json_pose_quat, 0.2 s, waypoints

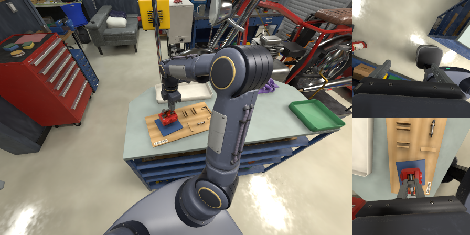R 464 -257 154, 0 0 -100, -100 2 0, 17. L 335 380 286, 0 0 -100, 0 -100 0, 110. Base. Head -30 51. Camera 38 -38 658, 54 -32 -78, -50 -87 0
{"right": {"position": [0.464, -0.257, 0.154], "rotation": [0.001, 0.701, -0.714, -0.001], "gripper": 0.017}, "left": {"position": [0.335, 0.380, 0.286], "rotation": [0.000, 1.000, 0.000, -0.001], "gripper": 0.110}, "base": [0.000, 0.000, 0.000], "head": [-0.525, 0.889]}

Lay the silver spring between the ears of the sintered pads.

{"right": {"position": [0.464, -0.257, 0.144], "rotation": [-0.005, 0.704, -0.711, -0.005], "gripper": 0.000}}
